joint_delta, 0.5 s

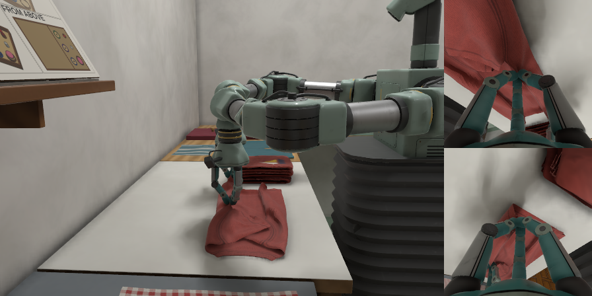R joints 95 20 -95 87 -119 105 31, 536 -71 63, 0 0 -100, -100 -4 0, 0, tips 0 -7 148, 6 0 147, -1 6 146. L joints 88 29 -87 96 -129 113 32, 517 125 49, 0 0 -100, 100 5 0, 0, tips 0 9 148, 5 -5 148, -6 -5 148. Torso joints 243. Base. Camera 419 1055 368, 12 -97 -20, -99 -12 -2

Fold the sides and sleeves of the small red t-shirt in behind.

R484526503582483492561532t500525484i470486476m525480476 L488515506547490504529534t500473483i472519474m532519473 B500500500
